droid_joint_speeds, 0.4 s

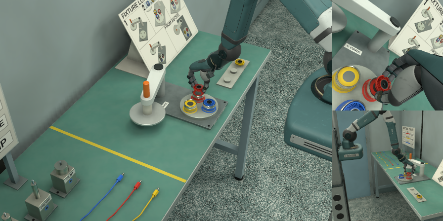R joints 14 49 121 -27 0, 539 -103 931, 0 0 -100, 97 -24 0, 33, tips 14 21 124, 22 70 125, 4 69 125. Torso joints 803. Base. Camera -50 1098 1989, 39 -64 -66, -86 -52 -1

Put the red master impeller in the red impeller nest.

[0.00, 0.11, -0.05, -0.05, 0.00, 0.81, 0.000, 0.000, 0.000, 0.000, 0.000, 0.000, 0.000, 0.000, 0.000, 0.000, 0.000, 0.000, 0.000]
